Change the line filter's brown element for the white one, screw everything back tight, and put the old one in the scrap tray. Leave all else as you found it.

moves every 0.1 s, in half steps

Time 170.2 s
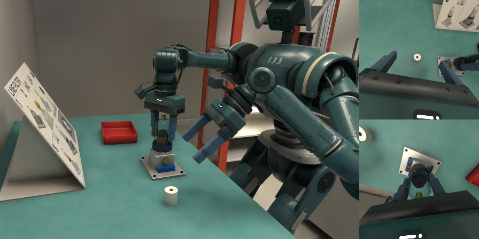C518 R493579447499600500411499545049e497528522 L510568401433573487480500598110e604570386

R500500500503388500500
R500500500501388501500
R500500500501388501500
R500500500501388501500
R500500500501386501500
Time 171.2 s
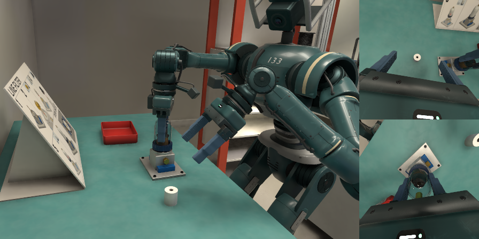C518 R493579447500600501504501400049e498528522 L510568401433573487480500598110e604570386

R500500500500388500500
R500500500500388500500
R500500500500388500500
R500500500500394500500
R500500500500422500500
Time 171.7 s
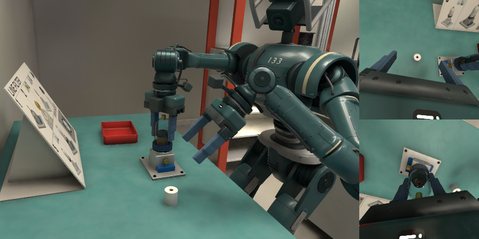C518 R493579447500600501587501451049e498529521 L510568401433573487480500598110e604570386

R501500501500452500500
R500500500500478500500
R500500500500492500500
hold
hold
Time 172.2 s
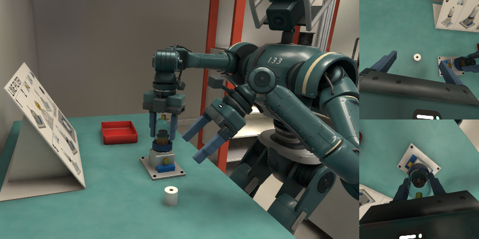C518 R493579447500600501596501472049e498529521 L510568401433573487480500598110e604570386

R500500500500518500513
R500500500500538500500
R500500500500566500500
R500500500500590500500
R500500500500604500500
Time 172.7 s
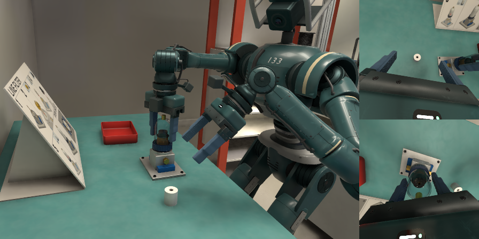C518 R493579447500600501573501432062e498529521 L510568401433573487480500598110e604570386

R500500500500606500500
R500500500500606500500
R500500500500606500500
R500500500500606500500
R500500500501604501500
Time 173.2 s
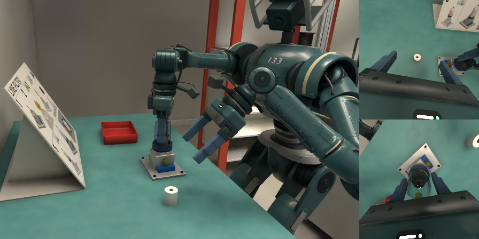C518 R493579447500600501484501401062e498528521 L510568401433573487480500598110e604570386

R500500500501604501500
R500500500499606501500
R500500500499606501500
R499500501500606500500
R500500500500604500500
